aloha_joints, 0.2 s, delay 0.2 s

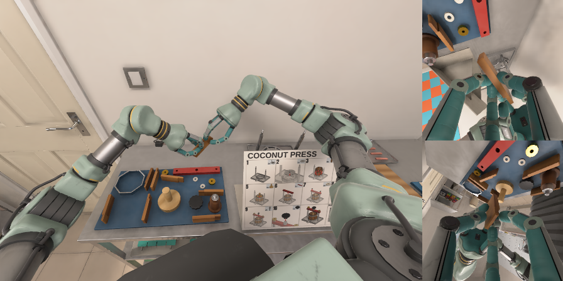R joints 73 55 -64 91 -88 92 10, 516 -213 248, 0 72 -69, -100 6 7, 24, tips 0 -20 146, 17 10 147, -18 10 146. L joints 67 5 -57 84 -126 88 40, 514 -166 216, -2 -70 -71, 100 -3 -1, 7, tips 0 17 147, 6 -5 144, -8 -5 144. Torso joints 438. Base. Head -24 41. Camera 104 -37 631, 68 -30 -67, -41 -91 0
[1.163, 0.093, -1.000, 1.470, -2.201, 1.540, 0.692, 0.05, 0.000, 0.017, 0.147, 0.006, -0.005, 0.144, -0.008, -0.005, 0.144, 1.281, 0.965, -1.113, 1.587, -1.539, 1.601, 0.176, 0.17, 0.000, -0.020, 0.146, 0.017, 0.010, 0.147, -0.018, 0.010, 0.146, 0.438, 0.000, 0.000, 0.000, -0.420, 0.722]

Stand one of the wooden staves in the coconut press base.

[1.163, 0.093, -1.000, 1.470, -2.201, 1.540, 0.692, 0.00, 0.000, 0.005, 0.141, 0.004, 0.004, 0.141, -0.006, 0.001, 0.142, 1.281, 0.965, -1.113, 1.587, -1.539, 1.601, 0.175, 0.09, 0.000, -0.014, 0.146, 0.011, 0.007, 0.147, -0.012, 0.007, 0.147, 0.438, 0.000, 0.000, 0.000, -0.420, 0.722]
